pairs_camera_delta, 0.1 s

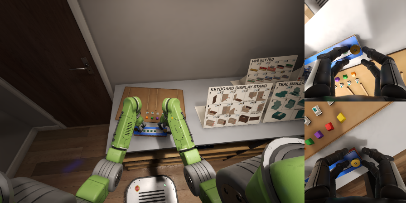R 94 178 774, 0 62 79, 83 44 -34, 31, tips 18 -23 147, 18 23 147, -18 24 147, -18 -24 147. L -100 171 781, 0 61 79, -87 -39 30, 32, tips 19 24 147, 18 -24 147, -18 -23 146, -18 23 146. Base. Head -6 52. Camera 775, 0 -61 -79

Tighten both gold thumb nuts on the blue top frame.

R: position x=-3 y=-1 z=+2 rotation rx=+0.3 ry=-6.3 rz=-8.1 grip=-1 thumb thumb_x=+0 thumb_y=+0 thumb_z=+0 index index_x=+0 index_y=+0 index_z=+0 middle middle_x=+0 middle_y=+0 middle_z=+0 ring ring_x=+0 ring_y=+0 ring_z=+0 | L: position x=-8 y=-2 z=+2 rotation rx=-0.1 ry=-16.7 rz=-21.5 grip=-1 thumb thumb_x=+0 thumb_y=+0 thumb_z=+0 index index_x=+0 index_y=-1 index_z=+0 ring ring_x=+0 ring_y=-1 ring_z=+0 | base forward=+0 left=+0 turn_left=+0.0 | head pan=-0.1 tilt=+0.0
